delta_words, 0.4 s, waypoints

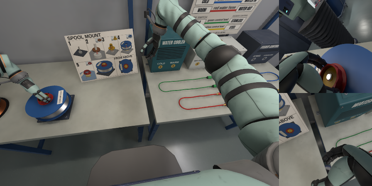R 34 346 479, -67 62 -41, 53 79 32, 50, tips 13 8 105, 20 71 105, 5 71 106. L -498 489 298, 2 100 1, -87 1 50, 52, tips 12 -7 104, 20 -72 105, 5 -72 105. Base. Camera 610, 1 83 56, 100 -1 0

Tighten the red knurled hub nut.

R right 0 close 1t500501500i500500500m500500500 L up 1 away 1 cw 50 tipleft 1 close 15t501480498i499508500m500511498 B500500500
